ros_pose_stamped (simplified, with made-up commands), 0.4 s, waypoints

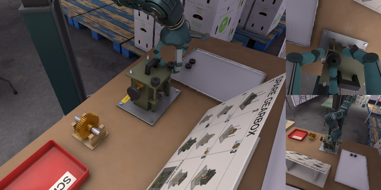R 333 -359 162, 1 0 -100, -87 -50 -1, 46, tips 0 -31 152, 27 16 152, -28 16 153. Base. Camera 120 -893 571, 14 69 -70, 98 -19 1
pose: {position: {x: 0.3326, y: -0.3588, z: 0.1623}, orientation: {x: -0.866, y: 0.500, z: -0.002, w: 0.002}}
gripper: {position: 0.0463}
thumb: {thumb_x: 0.0000, thumb_y: -0.0310, thumb_z: 0.1522}
index: {index_x: 0.0273, index_y: 0.0158, index_z: 0.1521}
middle: {middle_x: -0.0276, middle_y: 0.0159, middle_z: 0.1526}
base: {forward: 0.0000, left: 0.0000, turn_left: 0.000}

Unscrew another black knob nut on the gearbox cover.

pose: {position: {x: 0.3317, y: -0.3586, z: 0.1622}, orientation: {x: -0.758, y: 0.653, z: 0.002, w: -0.001}}
gripper: {position: 0.0462}
thumb: {thumb_x: 0.0000, thumb_y: -0.0304, thumb_z: 0.1527}
index: {index_x: 0.0278, index_y: 0.0160, index_z: 0.1524}
middle: {middle_x: -0.0271, middle_y: 0.0155, middle_z: 0.1527}
